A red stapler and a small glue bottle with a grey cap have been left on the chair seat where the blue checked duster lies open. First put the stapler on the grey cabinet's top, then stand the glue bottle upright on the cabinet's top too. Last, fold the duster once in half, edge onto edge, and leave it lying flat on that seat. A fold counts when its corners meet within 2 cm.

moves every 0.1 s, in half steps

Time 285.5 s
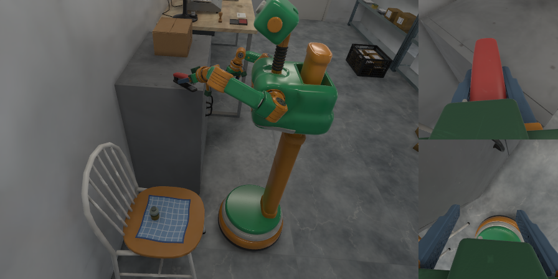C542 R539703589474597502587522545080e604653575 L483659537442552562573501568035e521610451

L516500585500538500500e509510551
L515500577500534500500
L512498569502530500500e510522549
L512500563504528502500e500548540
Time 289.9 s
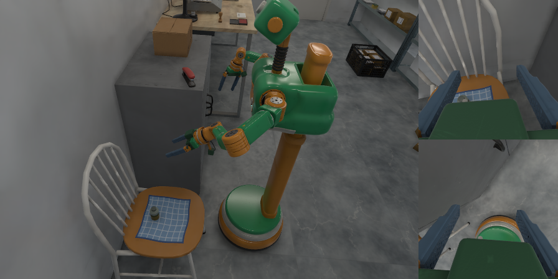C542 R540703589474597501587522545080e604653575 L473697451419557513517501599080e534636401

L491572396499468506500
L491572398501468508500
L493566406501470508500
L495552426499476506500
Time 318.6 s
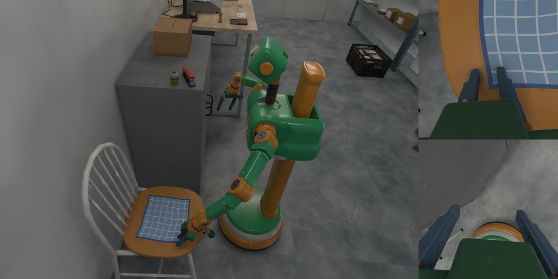C542 R539739589474597502587522545080e604690575 L484782394454588504509500600024e545690397

L500508500
hold
hold
hold
L500504502500502500496
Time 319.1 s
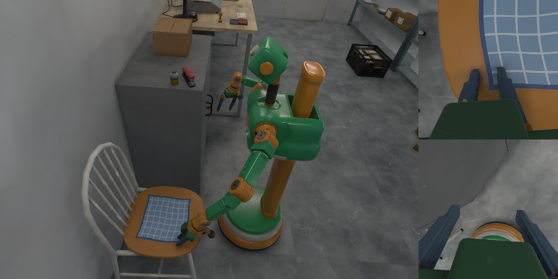C542 R539739589474597502587522545080e604690575 L484783394453588504509500600024e545691398

L500504504
L503504506500500500500
L503504508500500500496
L503504510
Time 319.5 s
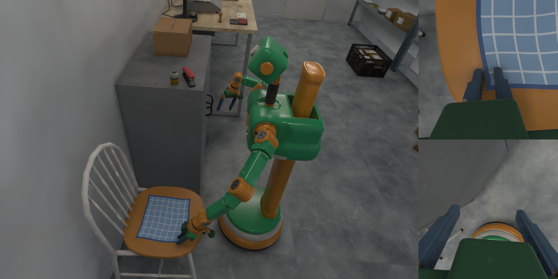C542 R540739589474597502587522545080e604690575 L484783395453588505509500600015e545691398

L503504508500500498496
L503504508
L501504506500500500497
hold
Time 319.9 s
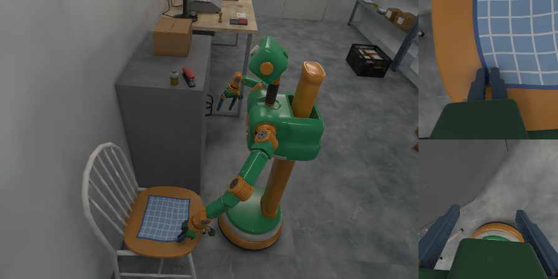C542 R540739589474597502587522545080e604690575 L484782397453588504509500600007e544690398

L502504502500500500497
hold
hold
L501498508500498498500
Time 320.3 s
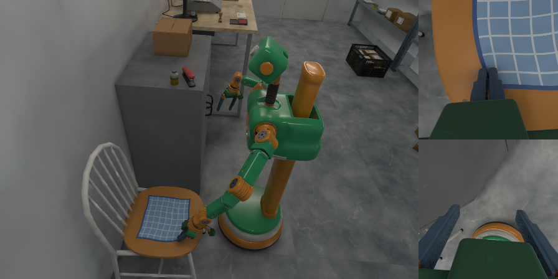C542 R540739589474597502587522545080e604690575 L484782397453588504509500600002e544689398

L504492518502496498497
L502484522502494498500e495478494
L499470532500488498500e523490484
L492452543498482502505
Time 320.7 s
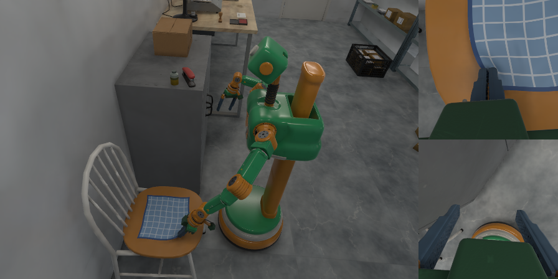C542 R539739589474597502587522545080e604690575 L484780401455589504506499600002e543686397

L482446548498476504500
L475454553500470502500
L471462555500466502500
L471468557500464502500
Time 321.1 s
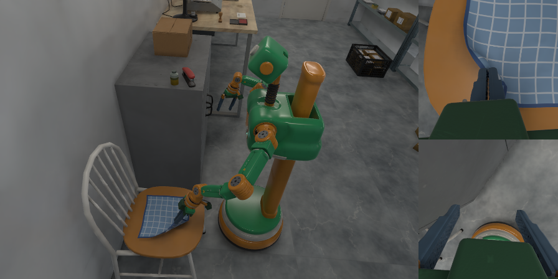C542 R539739589474597502587522545080e604690575 L479769413454588492482500598002e542685397

L473474561500466502500
R502500500 L476480564500470500500
L478488570500474500500
L483496574500478502500
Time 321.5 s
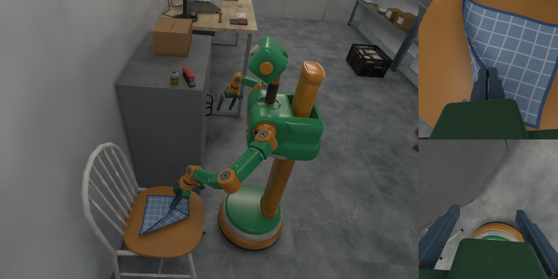C542 R539739589474597502587522545080e604690575 L473764428458588481460501591002e533689407

L491500579500488502500
L499504580502500500500
L509508576502510500500e480508540
L516512567502516500500
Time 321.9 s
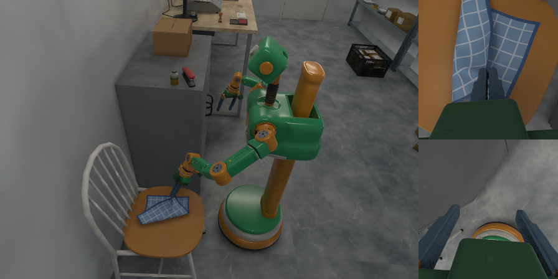C542 R539739589474597502587522545080e604690575 L473765443458588479456500590002e526692418

L525514552502524500500
L531516535502532500500
L538520517500536500500
L541522504500536498500
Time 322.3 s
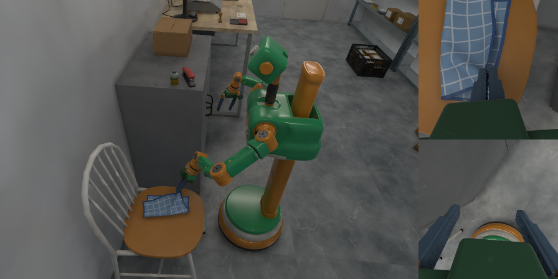C542 R539739589474597501587522545080e604690575 L479768453454588489478500597002e528694417

L540526498500536498500
L540530494502536498500
L533526491500530500500
L525518492500522500500
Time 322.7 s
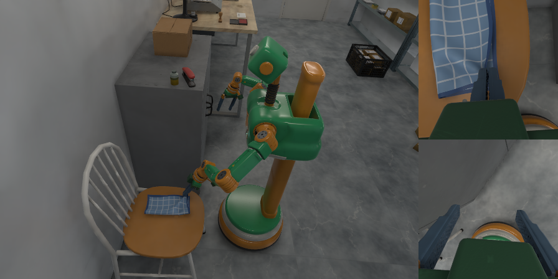C542 R539739589474597501587522545080e604690575 L487774453453588502503500600002e533695410

L516512495500512498500
L506506497500504498500
hold
hold
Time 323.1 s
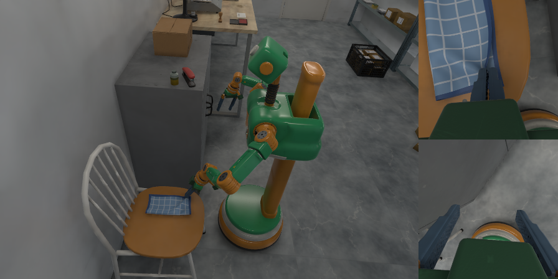C542 R539739589474597501587522545080e604690575 L489776452454588504509500600002e534695409

L503506506
L503516514
L505520516
L505518514
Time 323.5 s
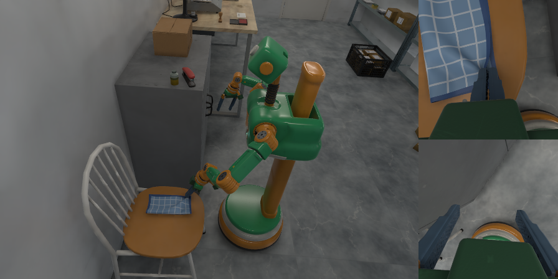C542 R539739589474597502587522545080e604690575 L490778454454588504509500600002e534697412

L503512508
L502504502
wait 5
L502500498
hold
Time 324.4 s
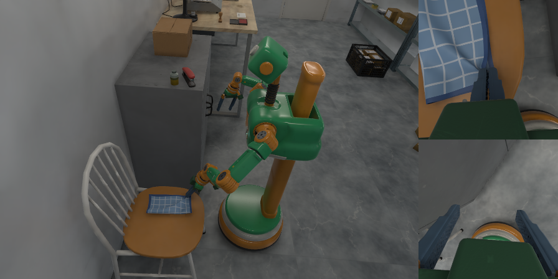C542 R539739589474597501587522545080e604690575 L490780456454588504509500600002e534698413

hold
L500502498500500500522
hold
hold
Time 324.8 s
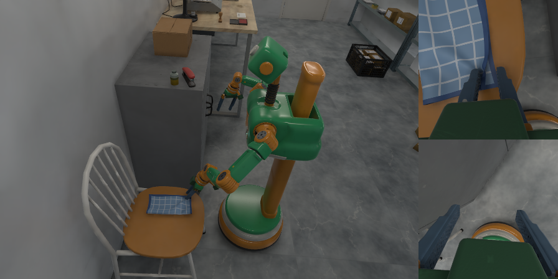C542 R539739589474597501587522545080e604690575 L490780455454589504509500600024e534698413

L502498500
hold
L500498502
L501498508
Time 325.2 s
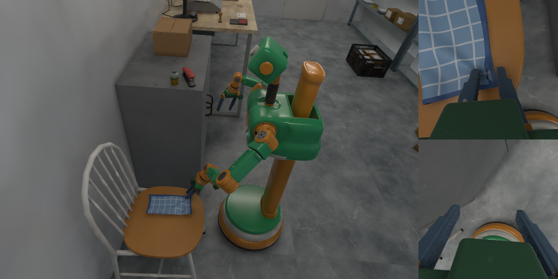C542 R539739589474597502587522545080e604690575 L490780456454588504509500600024e534698413

L503488514e491494507
L503478516
L501468510
L502460504
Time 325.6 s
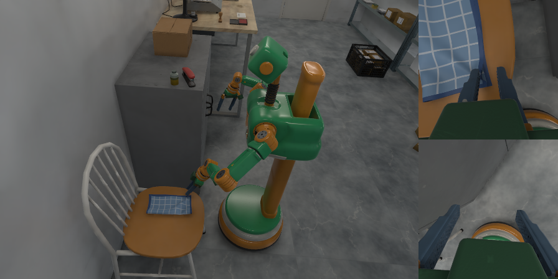C542 R539739589474597501587522545080e604690575 L491774459454588504509500600024e532697413

L510446499
L520434496
L535432491
L545438488
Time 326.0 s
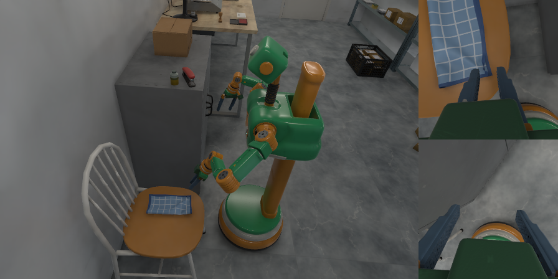C542 R539739589474597501587522545080e604690575 L496760457453588504509500600024e533691408

L541452490e508476477
L530466493500500500500
L516484495
L506496495
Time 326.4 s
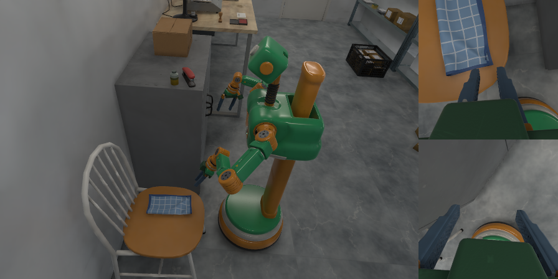C542 R539739589474597501587522545080e604690575 L501754456453588505509500600024e535687404

hold
hold
hold
hold
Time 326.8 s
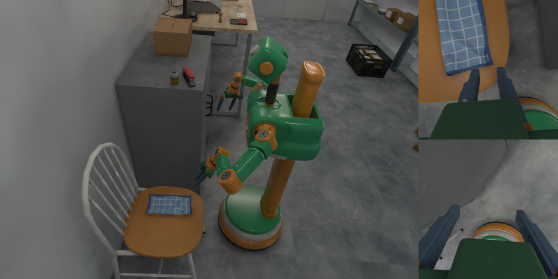C542 R539739589474597502587522545080e604690575 L501754456453588504509500600024e535687404

hold
hold
hold
hold
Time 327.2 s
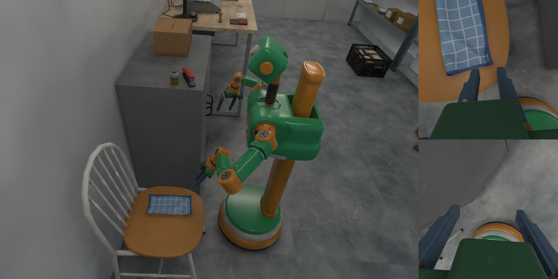C542 R539739589474597502587522545080e604690575 L501754456453588504509500600024e535687404

done
